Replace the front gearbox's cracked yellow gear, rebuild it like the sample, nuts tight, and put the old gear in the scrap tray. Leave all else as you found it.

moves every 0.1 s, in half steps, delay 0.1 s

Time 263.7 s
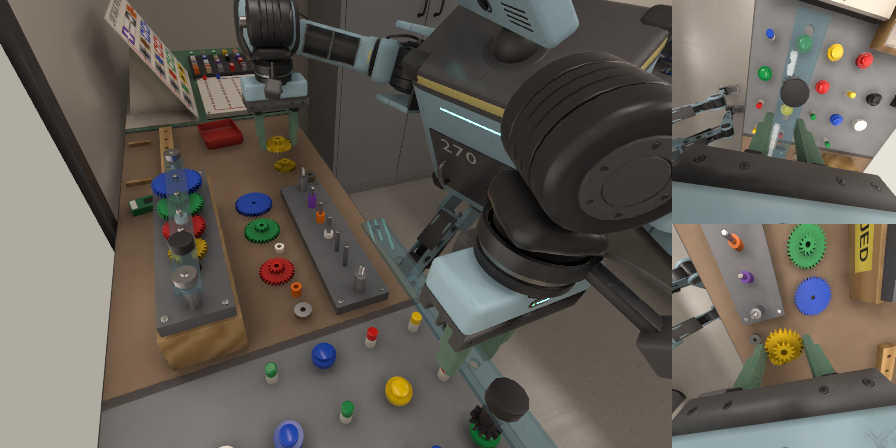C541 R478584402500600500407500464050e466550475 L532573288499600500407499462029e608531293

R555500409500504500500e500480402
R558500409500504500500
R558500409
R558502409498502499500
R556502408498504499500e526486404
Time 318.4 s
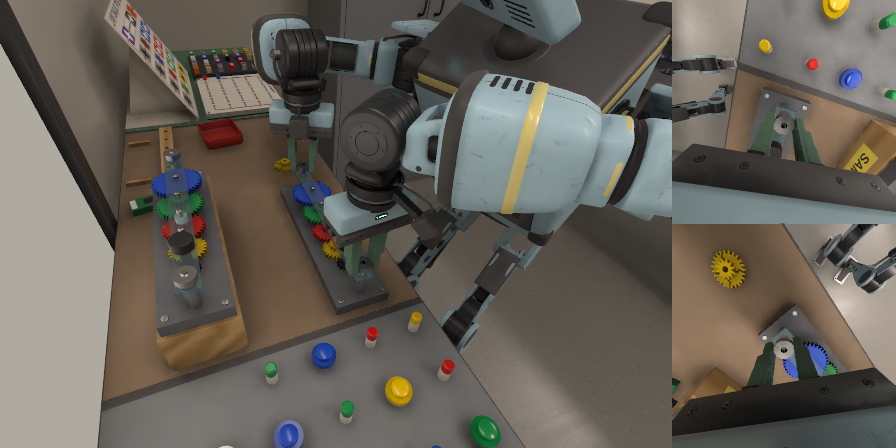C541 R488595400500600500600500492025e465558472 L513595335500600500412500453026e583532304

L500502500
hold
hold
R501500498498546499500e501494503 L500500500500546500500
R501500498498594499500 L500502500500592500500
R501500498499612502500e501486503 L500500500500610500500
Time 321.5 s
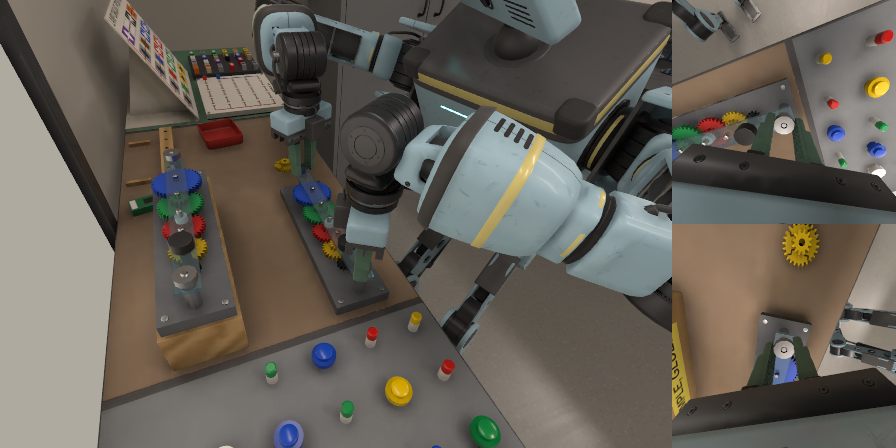C541 R488596400500600500574500567025e467545475 L513596334500600500475500403026e580552299

hold
hold
R501500498500500500514 L502500501500500500514
R501500498500500500510 L502500501500500500510
R500500500 L500500500
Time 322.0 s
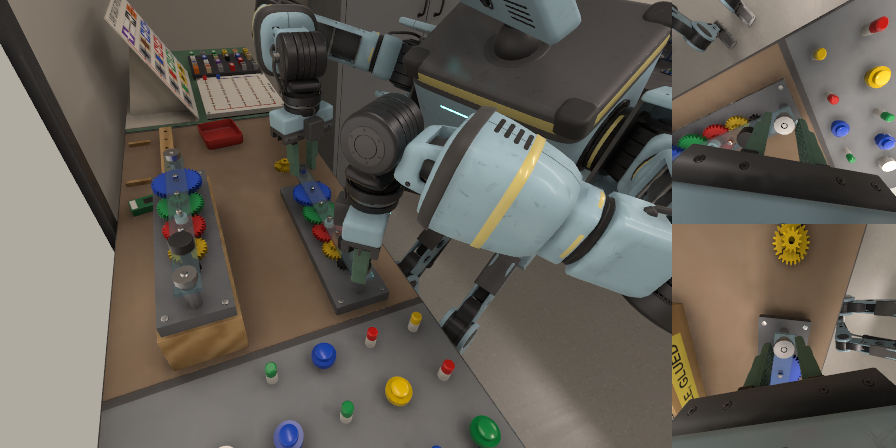C541 R488596400500600500575500566038e467545474 L513596335500600501473500404036e581552299

hold
R500500500500476500500 L500500500500474500500
R500500500500430500500e500500500 L500500500500430500500
R500500500500398500500 L500500500500398500500
R500500500500388500500 L500500500500388500500e500488500
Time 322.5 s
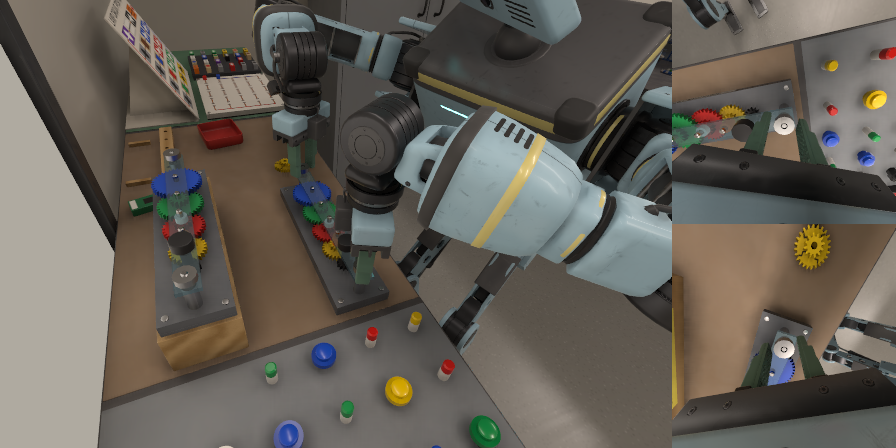C541 R488596400500600500539500592035e466545474 L513596334500600500517500401036e581551299

R500500500500388500500 L500500500500388500500
R500500500500388500500 L498500499500388500500
R500500500500386500500e498510499 L500500500500388500500e502488501
R500500500500386500500 L500500500500386500500
R500500500502386501500 L500500500500386500500
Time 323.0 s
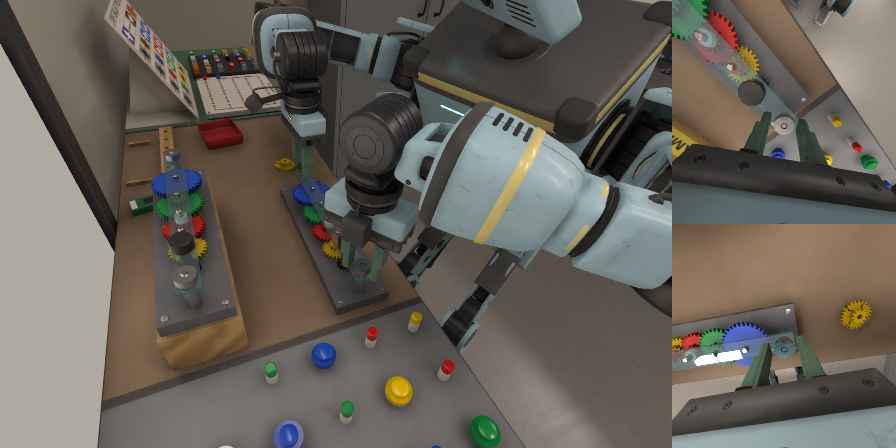C541 R488596400500600499439501579035e466549474 L513596334500600500594500466036e581548299

R500502500502388501500e498510495 L500500500500386500500
R500500500500386500500 L500500500499386502500e503482502
R500500500500386500500 L500500500499386502500
R500500500500388500500 L500498500502388501500
R500502500502386501500e498508499 L500500500502386501500
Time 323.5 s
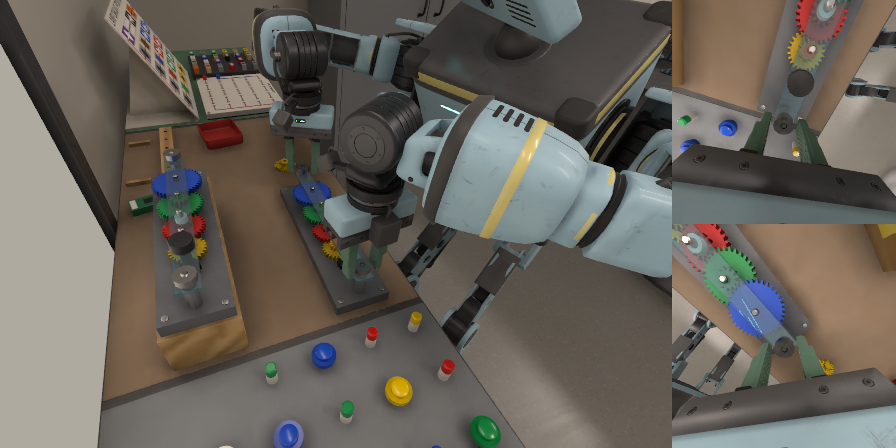C541 R488596400500600499401500486035e465552474 L513596335500600500576500565036e581545300

R500500500502386501500 L500500500500386500500
R500500500500388500500 L500500500500388500500
R500500500500386500500e498508499 L500502500500386500500e503482504
R500500500500386500500 L500500500500386500500
R502500501500388500500 L500498500500388500500
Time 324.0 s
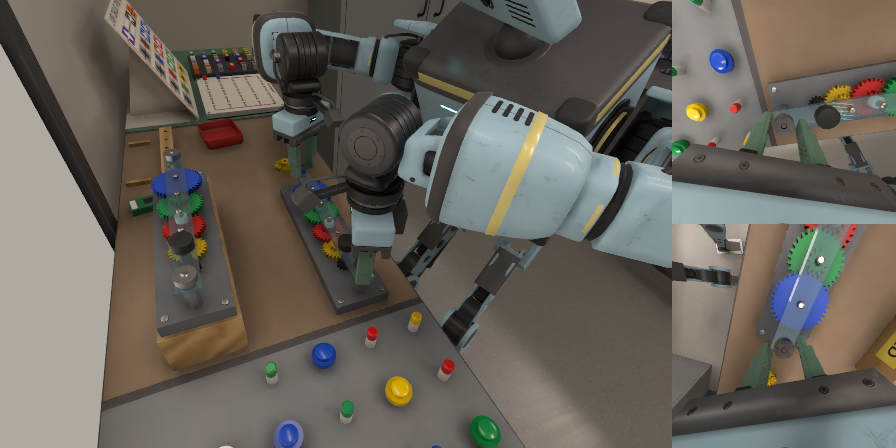C541 R488596400500600499463500407035e465554473 L513596334500600500480500598036e582541300

R500500500500386500500e500506496 L500500500500386500500
R500500500502386501500 L500500500500388500500
R500500500500386500500 L500500500500386500500
R500500500500388500500e498508499 L500500500500386500500e503478506
R498500499500388500500 L500498500500386500500
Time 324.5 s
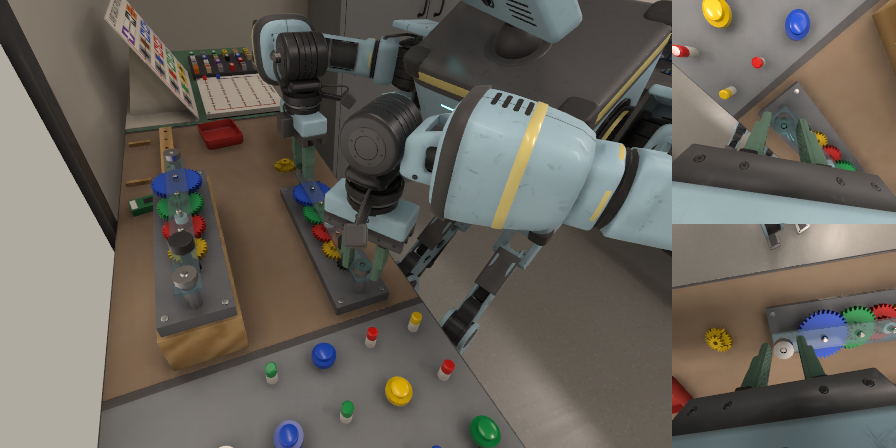C541 R488596400500600500563500422035e465556472 L513596334500600500405499531036e582536302

R500500500500386500500 L500500500500388500500
R500500500500386500500e499506502 L500500500500386500500
R500500500500412500478 L500500500500412500478
R500500500500456500500 L500500500500458500500
L500500500
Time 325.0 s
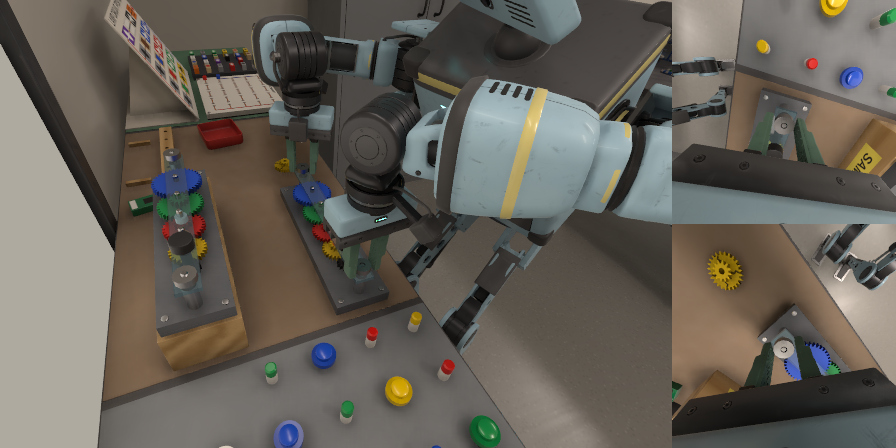C541 R488596400500600500600500494025e465558472 L513596334500600500413500451026e583533303

hold
R500500500500526500500 L500500500500526500500
R500500500500572500500 L500500500500570500500
R500500500500602500500e501490503 L500500500500602500500
R500500500500612500500 L500500500500612500500
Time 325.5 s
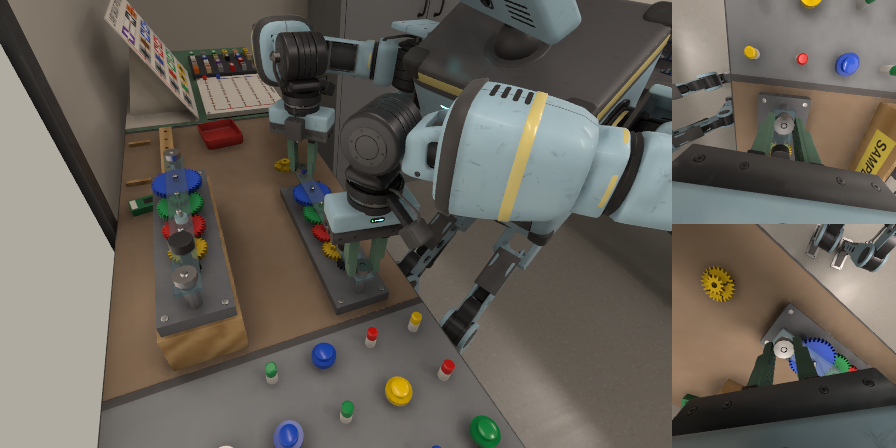C541 R488596400500600500588500452025e465557472 L513596334500600500400500493025e583535302

R500500500500614500500 L500500500500612500500e498516495
R500500500500614500500 L500500500500614500500
R500500500500612500500e501490503 L500500500500614500500
R500500500500614500500 L500500500500614500500
R500500500499614502500e501488503 L500500500500612500500
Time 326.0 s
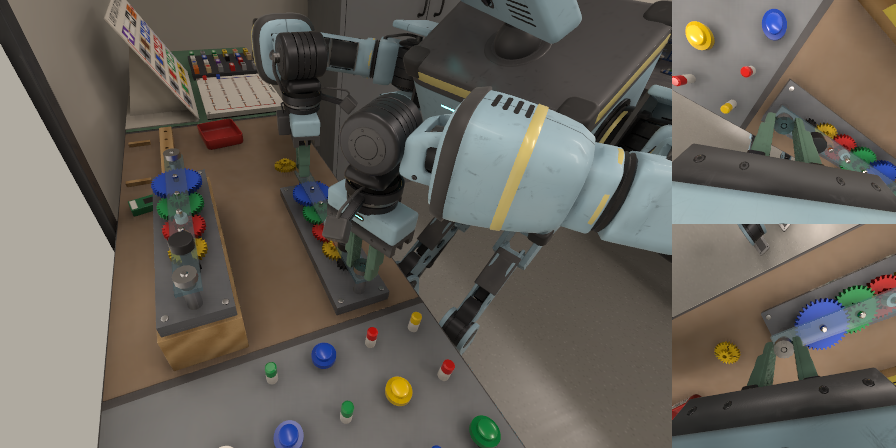C541 R488596400500600500501500400025e465555473 L513596334500600500445499584025e582540301

R500500500499614502500 L500500500500614500500e499512497
R500500500500612500500 L500500500500612500500
R500500500498614499500 L500500500500614500500
R500500500500614500500e503488504 L500500500500614500500
R500500500500614500500 L500500500500614500500
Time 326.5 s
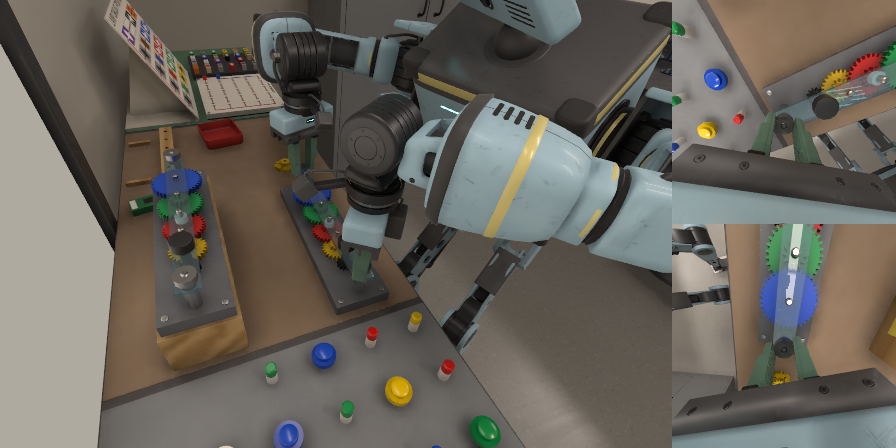C541 R488596400500600500413500450025e465552473 L513596334500600500546500589025e582544300

R500500500499612502500 L500500500500612500500e498508499
R500500500500614500500 L500500500500614500500
R500500500500614500500e502490501 L500500500500614500500
R500500500499612502500 L500500500500612500500
R500500500499614502500e503484504 L500500500500612500500
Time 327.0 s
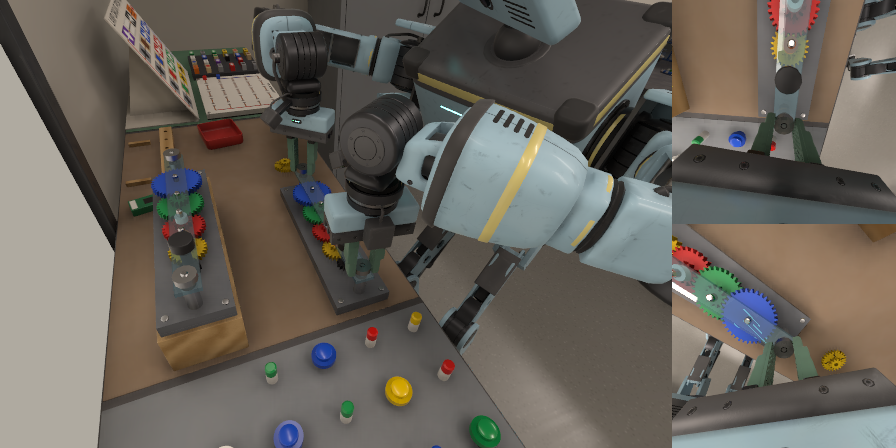C541 R488596400500600500414500551025e466550474 L513596334500600501600500504025e581547299

R500500500500614500500 L500500500500614500500
R500500500500612500500 L500500500499614502500
R500500500500612500500 L500500500500614500500e499504502
R500500500500614500500 L500500500500614500500
R500500500500614500500e503486504 L500500500500612500500
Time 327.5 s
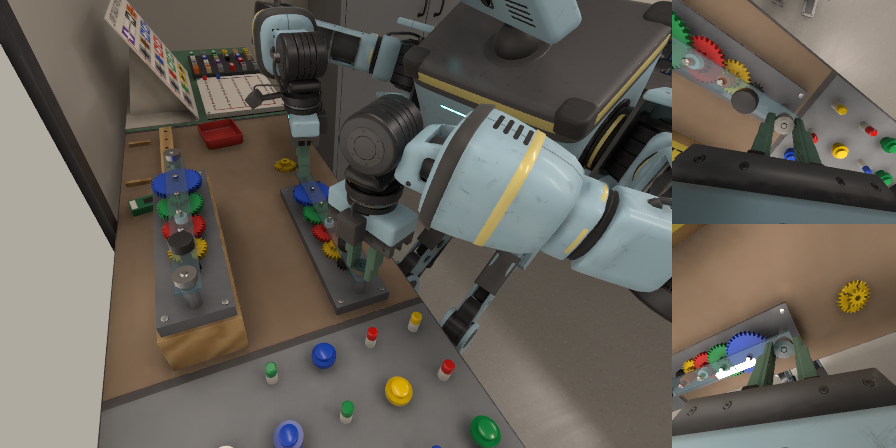C541 R488596400500600500502500600025e466547474 L513596334500600500552501415025e581550299

R500500500500614500500 L500500500500614500500
R500500500499614502500 L500500500500614500500
R500500500499588502500 L500500500500588500500
R500500500500544500500 L500500500500544500500
hold
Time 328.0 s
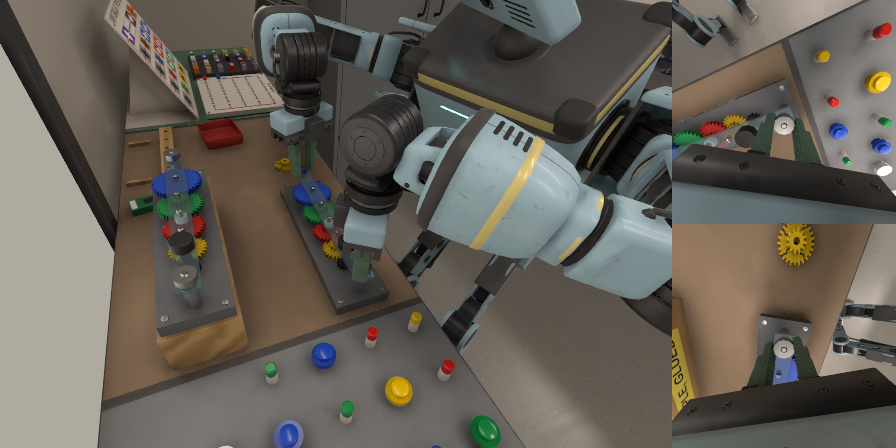C541 R488596400500600500575500567025e466545474 L513596334500600500473500404025e580552299

hold
R500500500499500502514 L500500500500500500514
R500500500500500500511 L500500500500500500511
Re501494503
hold
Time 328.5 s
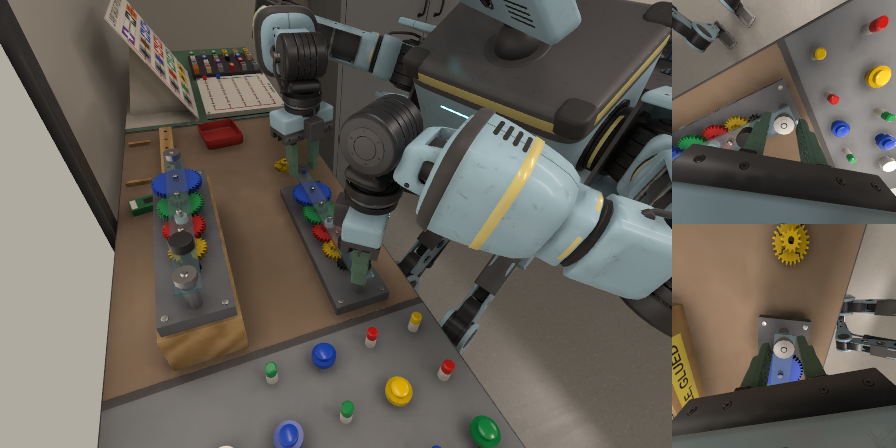C541 R488596400500600500575500566036e467545474 L513596334500600500473500404036e580552299

R500500500499492502500 L500500500500492500500
R500500500500452500500 L500500500500452500500e499490502
R500500500500410500500 L500500500500410500500
R500500500500390500500 L500500500500390500500
R500502500500388500500 L502500501500388500500
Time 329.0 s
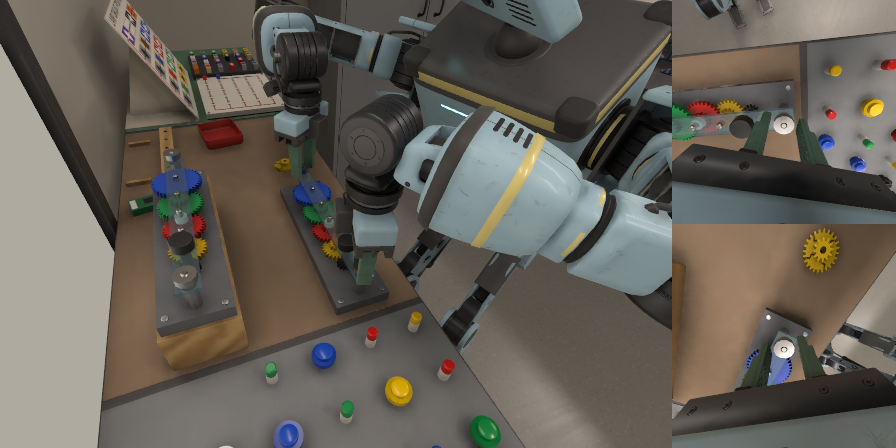C541 R488596400500600500539500592036e466546474 L513596334500600500517500401036e581551299

R500500500500386500500e500506496 L500500500500386500500e500488500
R500500500500388500500 L500500500500386500500
R501498498500386500500 L500500500500386500500
R500500500502386501500 L500500500500388500500
R500500500502386501500e499506497 L500500500500388500500e502486501
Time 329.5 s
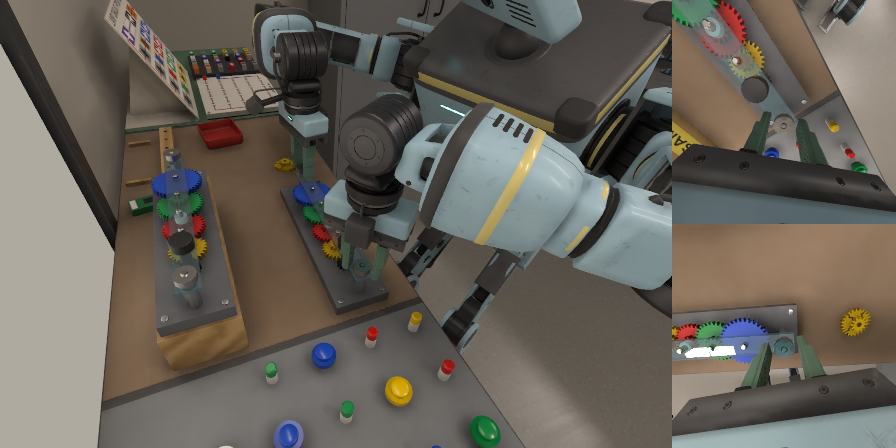C541 R488596400500600499439501579036e466549474 L513596334500600500594500466036e581549299

R500500500502388501500 L500500500499386502500
R500500500500388500500 L500498500499386502500
R500502500501386498500e498508499 L500500500500386500500e503484502
R500500500500386500500 L500500500502388501500
R500500500500388500500 L500500500500388500500
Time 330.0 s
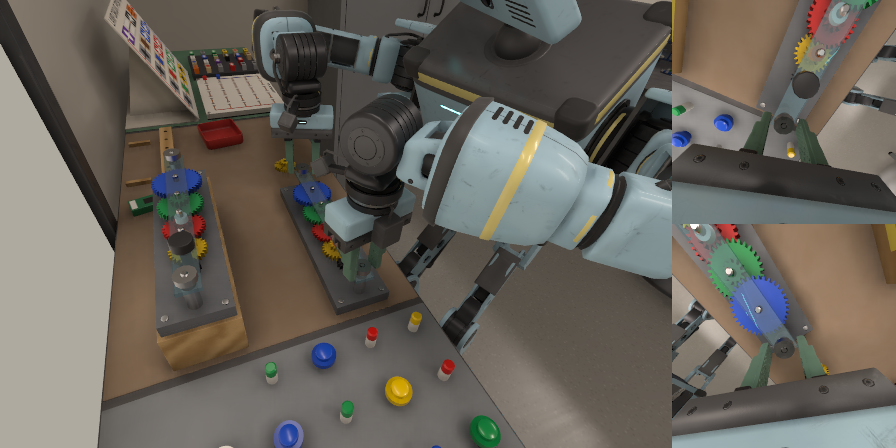C541 R488596400500600499403500476036e465552473 L513596334500600500568500573036e582544300

R500500500502388501500 L500500500500386500500
R500500500502388501500e497502496 L499500502500388500500
R500500500500386500500 L500500500500388500500
R500500500500386500500 L500500500499386502500e503482504
R500500500500388500500 L500500500499386502500
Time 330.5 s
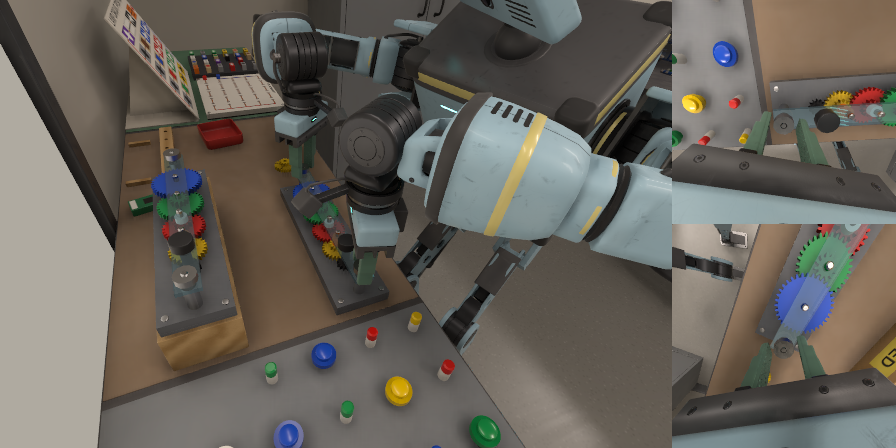C541 R488596400500600500473500404036e465554473 L513596334500600500470500595036e582541300

R500500500500388500500 L500500500500388500500
R500500500500386500500e500506500 L500500500500388500500e502482505
R500500500500386500500 L500500500500386500500
R500500500500386500500 L500498500500386500500
R500500500500386500500e499506497 L500500500502388501500e503478506
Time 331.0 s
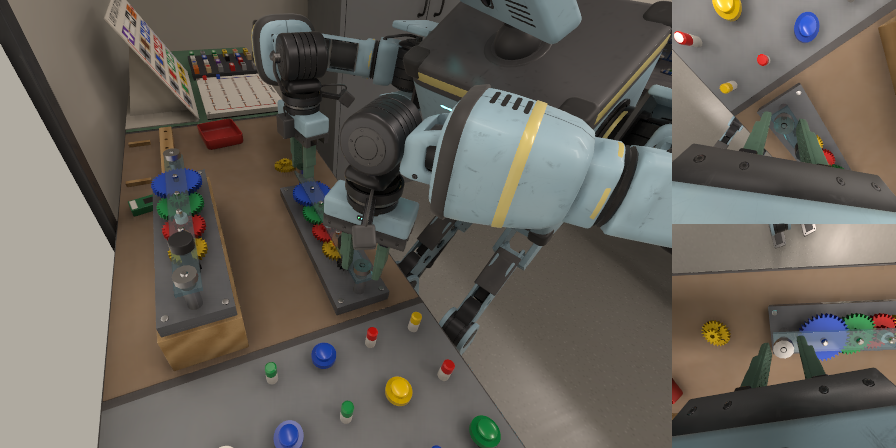C541 R488596400500600500571500429036e465557472 L513596334500600500402500521036e582537302

R500500500500386500500 L500500500500386500500
R500500500500396500478 L500500500500394500478
R500500500500434500500 L500500500500434500500
R500500500500476500500
L500500500500496500500
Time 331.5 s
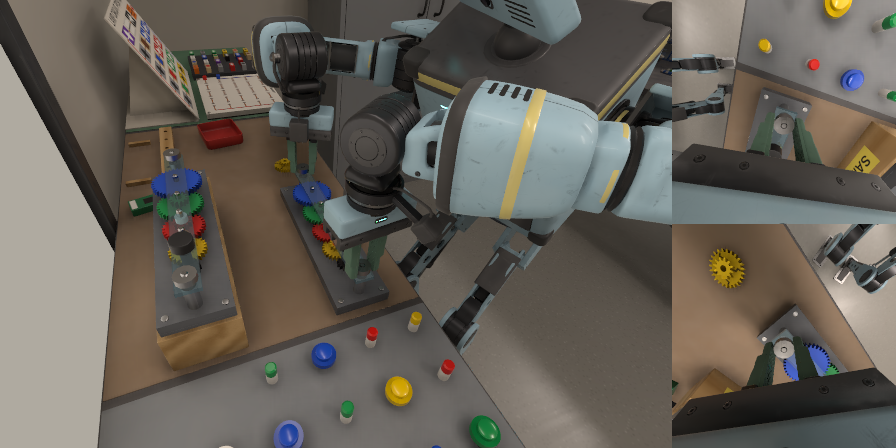C541 R488596400500600500600500494025e465558472 L513596334500600500413500451026e583533303

R500500500500508500500 L500500500500508500500
R500500500500548500500e501490503 L500500500500548500500
R500500500500590500500 L500500500500590500500
R500500500500608500500 L500500500500608500500
R500500500500614500500e500492504 L500500500500612500500
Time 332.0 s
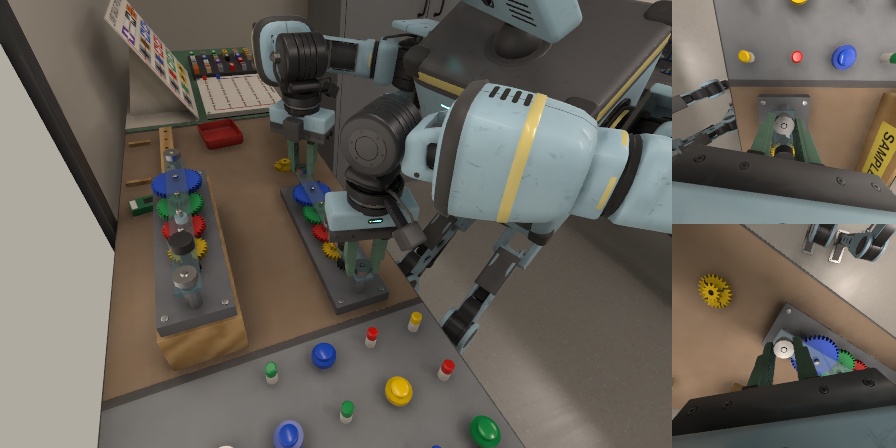C541 R488596400500600500582500443025e465557472 L513596334500600500400500504026e582536302

R500500500500614500500 L500500500500614500500
R500500500500614500500 L500500500500614500500
R500500500500614500500e501488503 L500500500500614500500e500512496
R500500500499612502500 L500500500500612500500
R500500500499614502500 L500500500500614500500
